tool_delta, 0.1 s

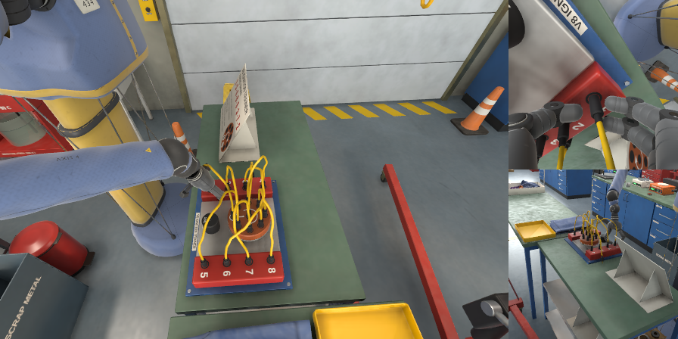R -173 731 558, 13 91 39, -74 -17 65, 27, tips 0 -26 159, 15 25 160, -15 24 160. Base. Camera 808, -1 75 66, 100 1 0

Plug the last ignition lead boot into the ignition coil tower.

R501501495500500500499t500500500i500500500m500500500 B500500500
